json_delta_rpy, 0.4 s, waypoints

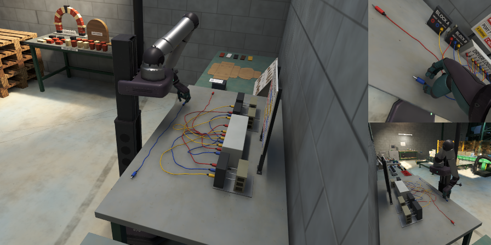R 198 307 43, 0 0 -100, 99 -16 0, 25, tips 15 27 124, 23 66 125, 6 67 126, -10 40 66, -22 39 60. Base. Camera 379 -1368 855, -9 86 -51, 99 13 5

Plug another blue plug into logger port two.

{"arm": {"position": {"x": 2.3, "y": 0.5, "z": -29.1}, "rotation": {"roll": 0.0, "pitch": 0.0, "yaw": -0.1}, "thumb": {"thumb_x": 0.2, "thumb_y": 0.1, "thumb_z": 0.0}, "index": {"index_x": 0.0, "index_y": 0.5, "index_z": 0.3}, "middle": {"middle_x": 0.0, "middle_y": 0.4, "middle_z": -0.4}, "ring": {"ring_x": 0.0, "ring_y": -0.1, "ring_z": 0.0}, "little": {"little_x": 0.1, "little_y": -0.1, "little_z": 0.1}}, "base": {"forward": 0.2, "left": 0.1, "turn_left": 0.0}}
